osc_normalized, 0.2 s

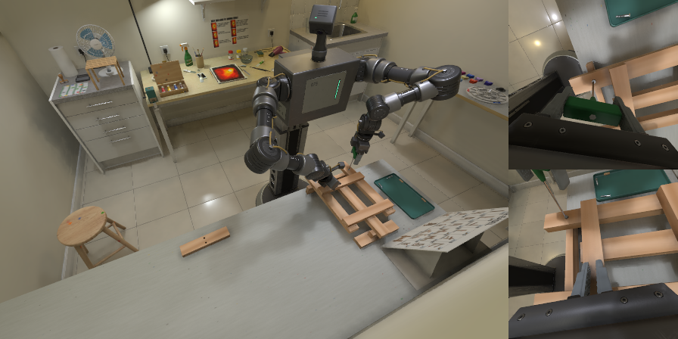R 407 -53 105, -5 65 -76, 100 9 1, 12. L 342 103 167, -2 -1 -100, 85 -52 -1, 75. Base. Camera 921 -689 975, -64 26 -73, 40 92 -2

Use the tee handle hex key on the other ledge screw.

[0.000, 0.000, 0.000, 0.000, 0.000, 0.000, 0.79, 0.011, -0.009, -0.006, -0.007, -0.012, -0.656, -0.18, 0.000, 0.000, 0.000]
